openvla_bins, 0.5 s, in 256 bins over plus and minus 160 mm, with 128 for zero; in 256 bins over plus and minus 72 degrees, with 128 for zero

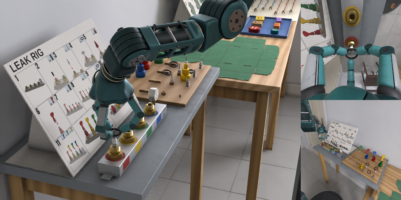R -87 78 1051, 0 90 43, 65 33 -69, 28, tips 0 -20 135, 20 12 136, -20 12 136. Base. Camera 605, 0 -90 -43

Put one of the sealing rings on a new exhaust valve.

128 149 138 128 128 128 23 128 128 128 128 128 128 128 128 128 128 128 128
